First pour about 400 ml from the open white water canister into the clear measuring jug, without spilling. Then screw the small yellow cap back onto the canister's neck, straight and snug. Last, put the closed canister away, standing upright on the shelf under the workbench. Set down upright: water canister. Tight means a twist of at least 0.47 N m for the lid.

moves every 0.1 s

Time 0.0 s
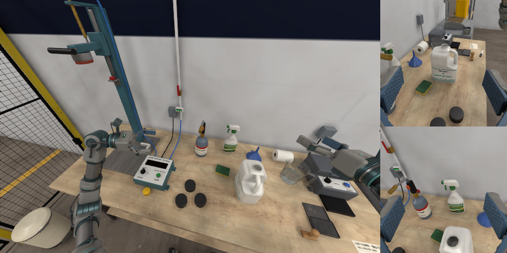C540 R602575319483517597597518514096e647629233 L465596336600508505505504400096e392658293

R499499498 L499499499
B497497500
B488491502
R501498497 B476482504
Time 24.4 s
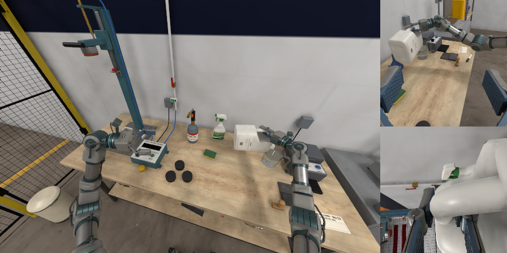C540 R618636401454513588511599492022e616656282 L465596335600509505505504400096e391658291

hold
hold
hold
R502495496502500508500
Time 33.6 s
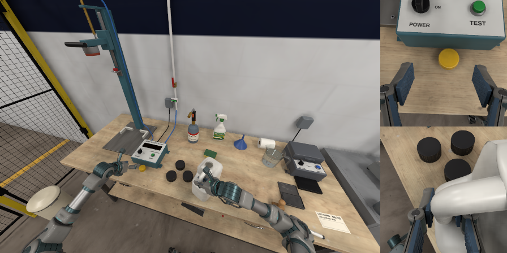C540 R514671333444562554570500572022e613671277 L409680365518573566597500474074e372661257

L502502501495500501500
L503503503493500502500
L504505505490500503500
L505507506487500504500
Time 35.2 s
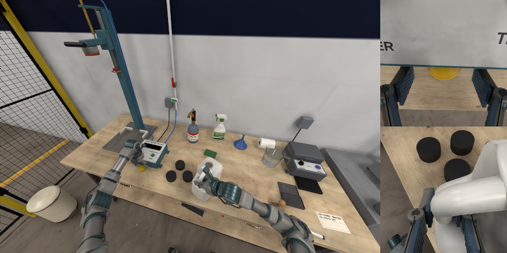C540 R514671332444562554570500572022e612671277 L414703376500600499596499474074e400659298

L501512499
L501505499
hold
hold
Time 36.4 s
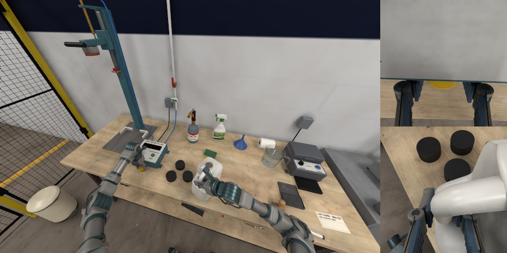C540 R514671332444562554570500572022e613671277 L414707376500600500596499474046e400660297

L502498499500500500490
L501498499500500500490
L501491499500500500490
L501481499
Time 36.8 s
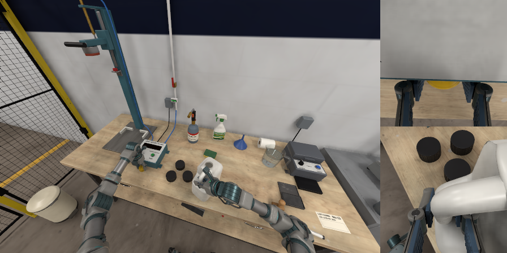C540 R514671332444563554570500572022e613671277 L414706376501600499596499474045e400660297

L501470499501499500500
L502461499502498500500e500490505
L507455498504495499500e496489502
L512451497508491498500e487482499
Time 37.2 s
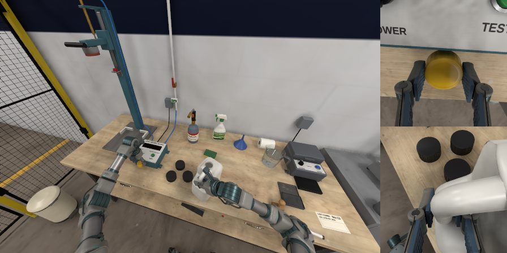C540 R514671332444562554570500572022e613671277 L416691376501600504597500478045e398656298

L516450495510488497500e481477496
L520449494510486496500e484476497
L523449493509485495500e490480499
L525450493509485495500e493479501
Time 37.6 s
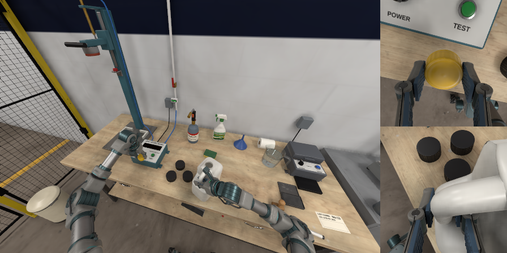C540 R514671333444562554570500572022e613671277 L423670374504598520600497497045e391647296

L528452492508485494500e495477503
L530453491507484493500e498476505
L533456491506484493500e502476507
L535458491506485493500e505474509
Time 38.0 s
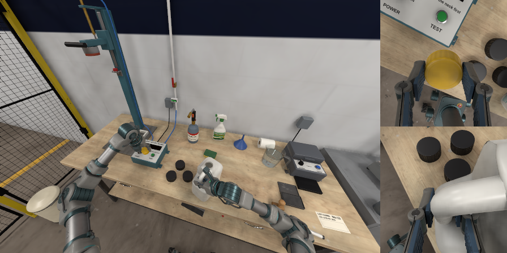C540 R514671333444562554570500572022e613671277 L436650371506595532597487520045e390636298

L537461491505485493500e508475510
L537464490503484493500e509472510
L538467488502483492500e512470511
L539470487501484492500e514470511
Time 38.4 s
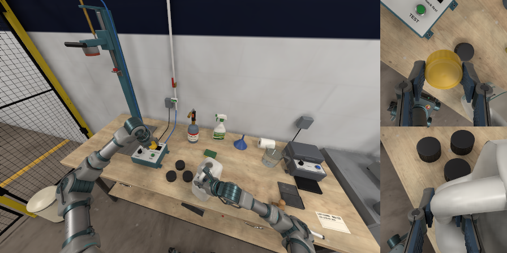C540 R514671333444562554570500572022e613671277 L451635367507592539588476542045e393624302

Re500499500 L542472487499484493500e518466511
L543475488498483493500e523467512
R502500499 L543480488497483493500e525470511
L542484488496484493500e526470509
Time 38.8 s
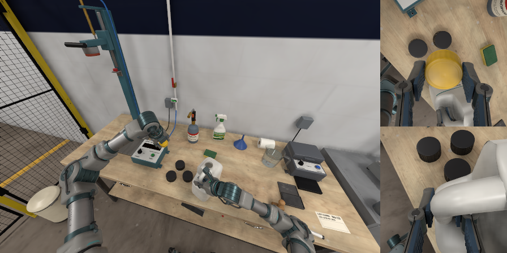C540 R514671333444562554570500572022e613671277 L469625362507592538571469563045e403609307

L542488487494484494500e530475510
L543492487493484495500e532477509
L544496487493484495500e534480509
L543500488493484496500e535487509
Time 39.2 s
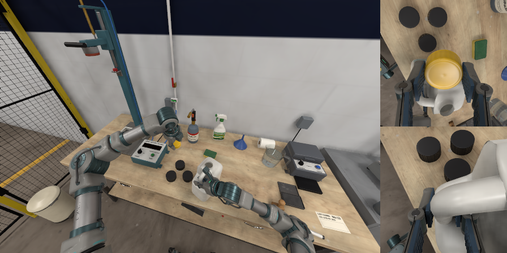C540 R514671333444562554570500572022e612671277 L487622357505595531551471581045e416599311

L542502487492484497500e537488508
L542504487491485497500e538488506
L543504486491485497500e539492505
L542505486491485498500e541493504
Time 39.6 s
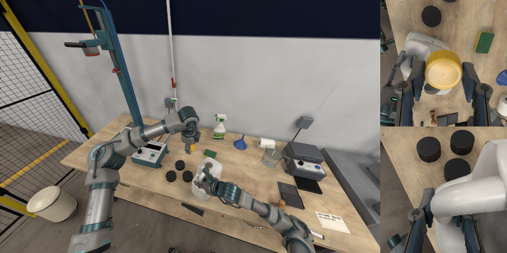C540 R514671333444562554570500572022e612671277 L505624352503598519529481594045e432593314

L540505487491485499500e540489500
L539505487491485500500e541489498
L535504488492487500500e538491496
L531504490494489500500e534496496
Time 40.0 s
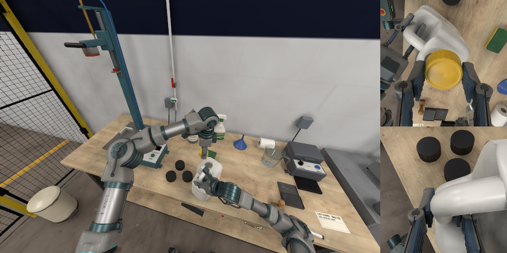C540 R514671333444562554570500572022e612671277 L521627347500600506507494600045e449589313

L523502492495491500500e526499497
L515501493496494500500e519500498
L507500496e509499498
L501499498500499499500
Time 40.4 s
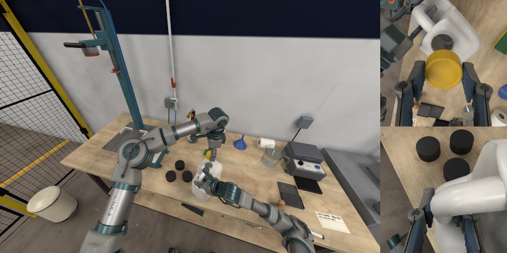C540 R514671333444562554570500572022e611671277 L529628344500600500498500600045e457588311

hold
L498499499500500500500
hold
L499505498
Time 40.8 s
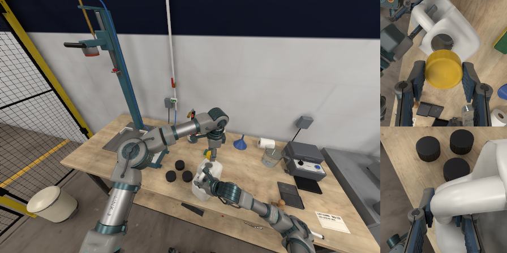C540 R514671333444563554570500572022e611671277 L529628344500600500497500600045e457588311

L499511497
L498518497
L497522497
L498520498
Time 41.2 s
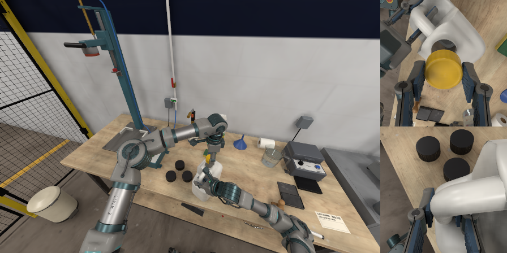C540 R514671333444563554570500572022e611671277 L528635343500600500497500600045e455591313

L498515498
L499508498
L499502499
hold
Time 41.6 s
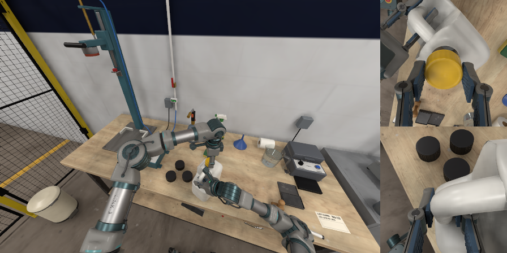C540 R514671333444563555570500572022e612671277 L528640343500600500497500600045e454593314

hold
hold
hold
hold
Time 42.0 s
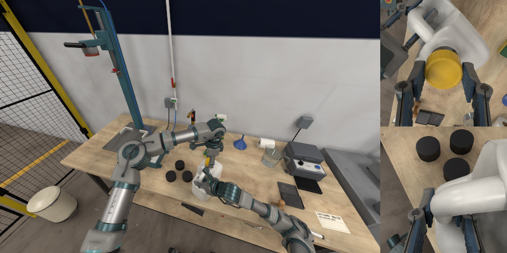C540 R514671333444563555570500572022e612671277 L528640343500600500497500600045e454593314

L497499499
hold
hold
hold
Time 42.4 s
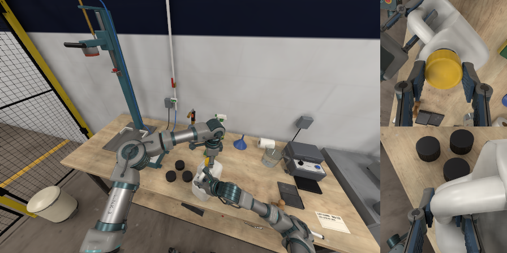C540 R514671333444563555570500572022e612671277 L528640343500600500497500600045e453593314

L500499499
L500502500
L501505500
L501506499
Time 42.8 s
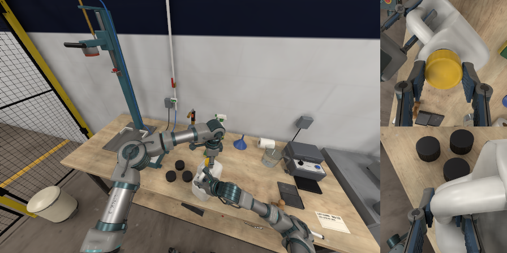C540 R514671333444563555570500572022e612671277 L528642344500600500497500600045e454593314

L500506499
L500506499
L500505499
L500504499
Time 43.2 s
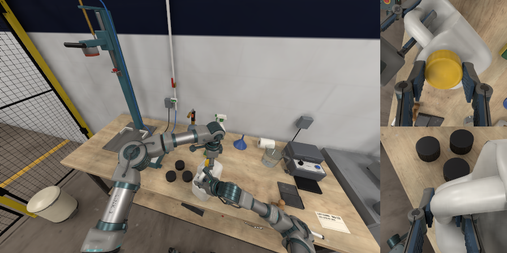C540 R514671333444563554570500572022e612671277 L528644344500600500497500600045e454595315

L501504499
hold
hold
L501505499500522500500
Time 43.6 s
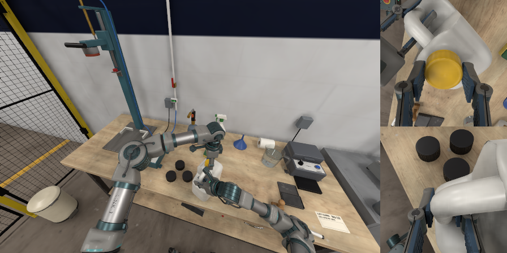C540 R514671333444563555570500572022e612671278 L528644344500600500497500600045e454595315

L501505499500545500500
L501505498500554500500
L500505498500554500500
L500505498500554500500
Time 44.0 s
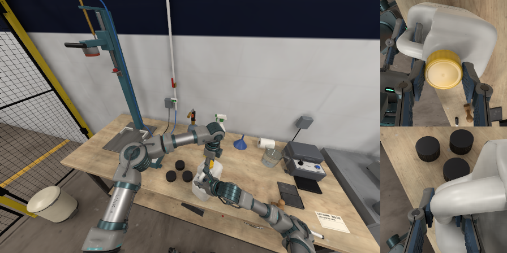C540 R514671333444562555570500571022e612671277 L528644343500600501564500577045e453598316

L500505499500554500500
L499505499500554500500
L499505499500554500500
L499505499500554500500
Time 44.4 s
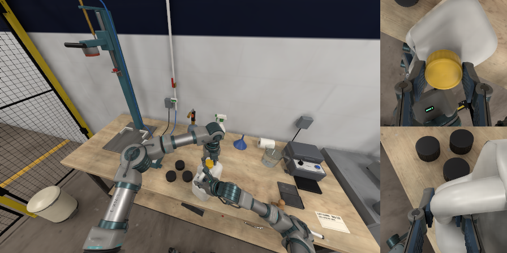C540 R514672333444563555570500571022e612671278 L527645343500600500600500508045e453601317

L500504499500555500500
L500504499500554500500
L500504500500554500500
L499504500500555500500
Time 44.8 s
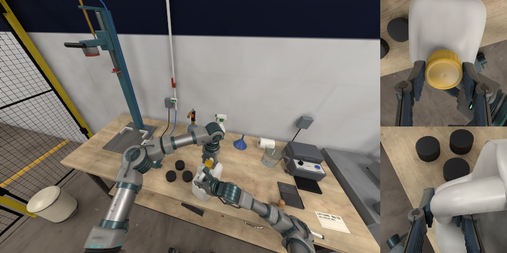C540 R514671333444563555570500571022e612671278 L527645343500600500574500433045e453603318

L499504500500554500500
L500504500500554500500
L500504500500554500500
L500504501500554500500
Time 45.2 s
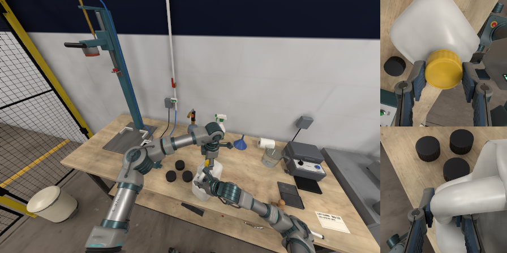C540 R514671333444563555570500571022e612671278 L527645344500600500503500400045e453605318

L500505501500554500500
L500505500500553500500
L501505501500553500500
L501505501500554500500
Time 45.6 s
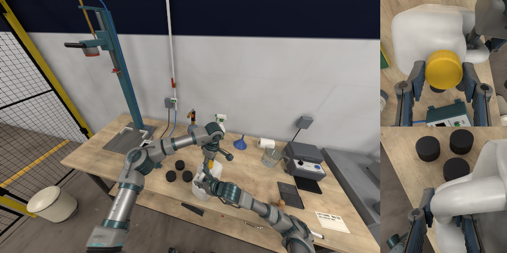C540 R514671333444563555570500571022e612671278 L527645344500600500430500429045e454607319

L501505500500554500500
L501505500500555500500
L502504500500551500500
L501504500500533500500
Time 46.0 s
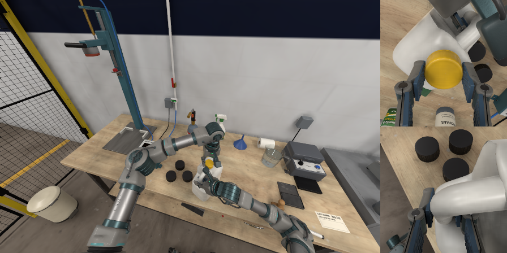C540 R514671333445563555571500571022e612671278 L528645344500600500400500497045e454608319

L501504499500515500500
hold
L499504500
L499504500500505500520
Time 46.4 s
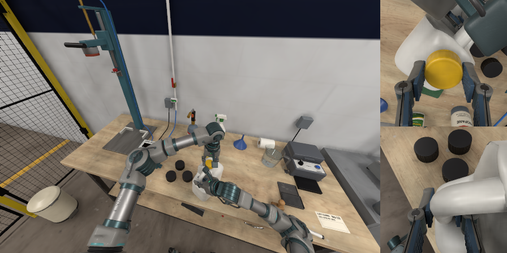C540 R514671333445563556571500570023e611671278 L528645344500600500400500505045e455609319

hold
hold
hold
L499496498
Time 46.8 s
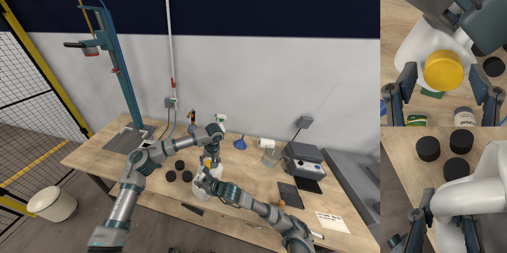C540 R514671332444563554570500571022e611671277 L528646344500600500400500509065e454609318

L499488498e502490498
L499479499e502479495
L498467499e503473493
L494460499501500500500e501468491
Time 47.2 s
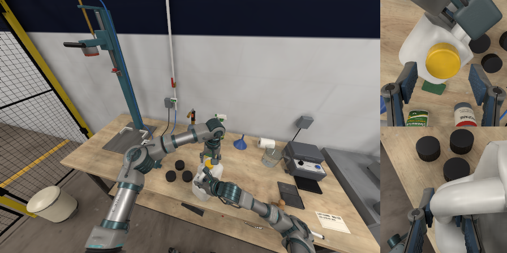C540 R514671332444563554570500572022e611671277 L528638344500600500400500510066e454601317

L480462497505500499500e482472493
L463470496508500499500e462481495
L451479494509500499500
R499498500 L446486493510500499500
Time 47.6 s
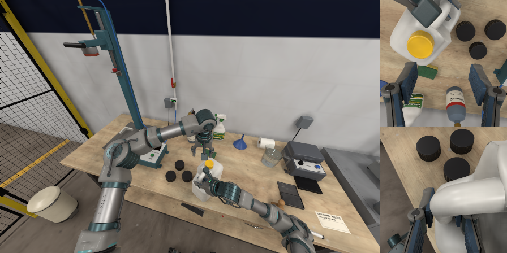C540 R513671332444563554570500572022e611671277 L514625343501599510400500510066e439591314

R499489499 L446489492510500499500
R499479499499499500500 L447490492510500500500
R498472498501494500500 L446490491510499500500
R499471498504489499500 L445490490510499500500
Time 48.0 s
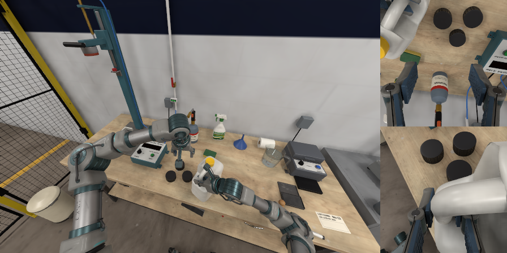C540 R513665332441563550567505574022e611667279 L492621339503596526400500509066e415591307

R500477498504485498500 L446492490510500500500
R500481498503483498500 L446493491511500500500e449508473
R500485498503482498500 L447492492511500500500e452509470
R500485498504482498500 L447491491510500500500e454512467
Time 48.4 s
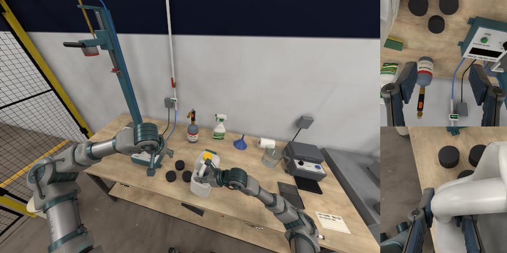C540 R513659332430562534546504589022e614662281 L469618336504591542400499510066e393594295

R500485498503482498500 L447490492510499499500
R500485497503482498500 L446490492510499499500
R500487497504484499500 L446490492510500500500
R500488497504486499500 L448491491510500500500
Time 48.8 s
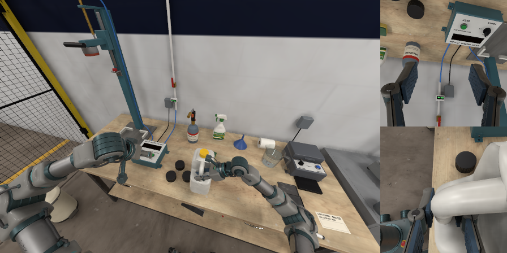C540 R513654331423562514520503598022e614658284 L446614333505583555400500509066e375602278

R501490498503490499500 L454492491510499500500
R502492499504494498500 L462492492509499500500
R502495498504497498500 L473493494506500500500
L483495496503500500500
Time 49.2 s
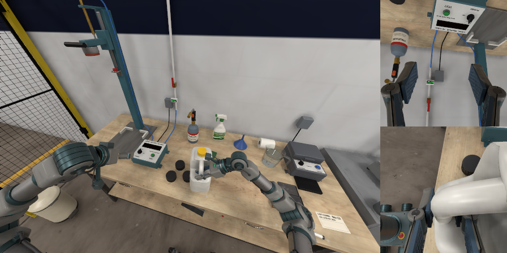C540 R513652331423564507509501600022e612657287 L429612331506575565400499509066e366611262

R502496499503500499500 L493497497502500501500
hold
hold
hold
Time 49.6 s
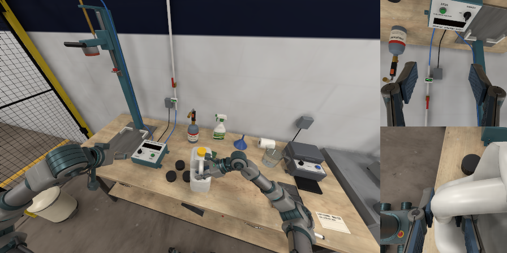C540 R513652331424564507509500600022e612656287 L427612330505574567400498509066e365612260

hold
R502496498
R503497498
R504498499503500499500 L502497497
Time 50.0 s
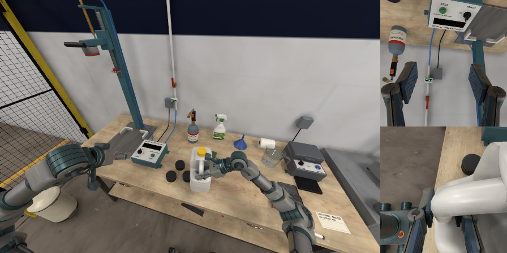C540 R514653331424564507509500600022e612656287 L427612330505574567400498509066e365612260

R504498500
hold
hold
hold
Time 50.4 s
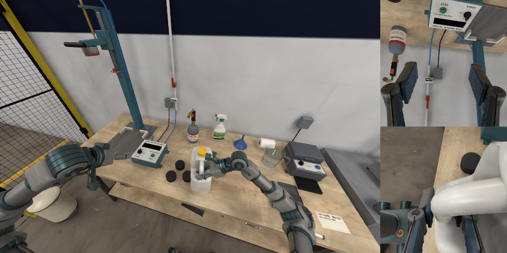C540 R514653332424565507509500600022e612656287 L427611330505574567400498509066e365611260

B498498499
B491496498
B481493496
B470489493
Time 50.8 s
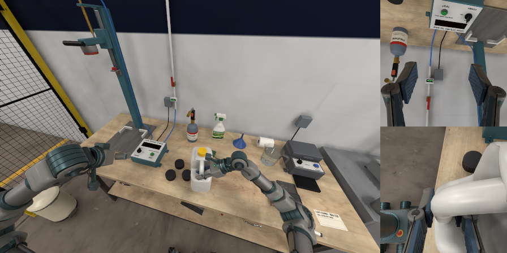C540 R515653331424565507509500600022e614656284 L428612329505575566400499509066e366611258

R504494493 B461485491
B453482489
B446480487
B442479487
